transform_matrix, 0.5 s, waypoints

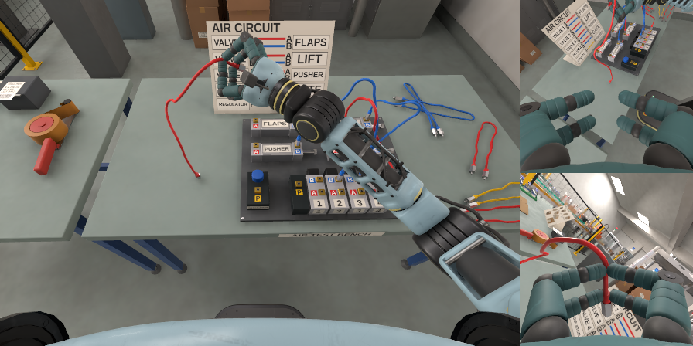R 565 72 1205, 63 78 9, 47 -46 75, 0, tips 19 -7 109, 19 8 108, -19 11 107, -19 -11 108. L 382 382 1241, 45 -60 -66, -86 -50 -13, 26, tips 19 21 109, 19 -21 109, -19 -21 109, -19 21 109. Base. Head 0 57. Camera 123 2 1482, 54 0 -84, 0 -100 0
right matrix: -0.625 0.468 0.625 0.565 0.428 -0.464 0.775 0.072 0.653 0.752 0.090 1.205; gripper: 0.000; thumb: 0.019 -0.007 0.109; index: 0.019 0.008 0.108; middle: -0.019 0.011 0.107; ring: -0.019 -0.011 0.108
left matrix: 0.252 -0.856 0.450 0.382 -0.625 -0.500 -0.599 0.382 0.738 -0.131 -0.662 1.241; gripper: 0.026; thumb: 0.019 0.021 0.109; index: 0.019 -0.021 0.109; middle: -0.019 -0.021 0.109; ring: -0.019 0.021 0.109
base: 0.000 0.000 0.000
head: 0.000 0.997

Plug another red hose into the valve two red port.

right matrix: -0.465 0.509 0.724 0.486 0.338 -0.654 0.677 -0.018 0.818 0.560 0.132 1.133; thumb: 0.019 0.001 0.102; index: 0.019 -0.004 0.098; middle: -0.019 -0.001 0.098; ring: -0.019 0.002 0.098
left matrix: 0.254 -0.856 0.450 0.382 -0.627 -0.500 -0.597 0.382 0.736 -0.131 -0.664 1.241; index: 0.019 -0.022 0.109; middle: -0.019 -0.022 0.109; ring: -0.019 0.022 0.109
head: -0.002 0.996
